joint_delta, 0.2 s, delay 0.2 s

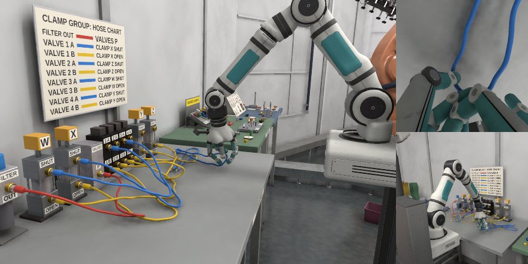R joints -8 28 112 -15 48 163, 524 19 37, -9 -21 -97, -79 -58 20, 58, tips 0 -16 146, -20 6 93, 46 63 147, -10 13 147, 12 4 124. Torso joints 670. Base. Camera 160 1069 393, 40 -89 -22, -91 -41 1

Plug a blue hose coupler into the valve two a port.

R500500500500500500521t500481500i500500500m500500500r492511499l482494516 B500500500
